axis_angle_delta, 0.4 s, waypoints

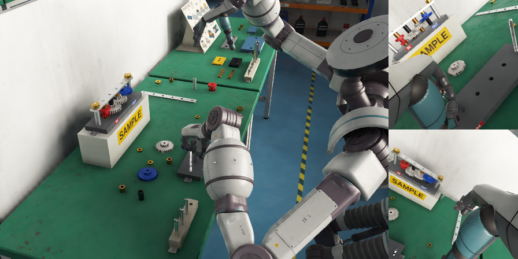R 684 -118 371, 0 0 -100, 100 0 0, 119, tips 21 -13 152, 30 130 154, 6 130 155. L 657 176 57, 10 -4 -99, -95 29 -11, 0, tips 24 -42 133, 28 -67 135, 9 -55 79. Base. Camera 266 1194 877, 30 -78 -55, -93 -36 0

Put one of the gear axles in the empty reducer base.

right position: 0.0 0.0 0.0
left position: 0.0 0.0 -0.4; gripper: 0.0; thumb: 0.1 -0.4 -0.1; index: 0.1 0.5 -0.2; middle: 0.0 0.0 0.0
base: 0.0 0.0 0.0
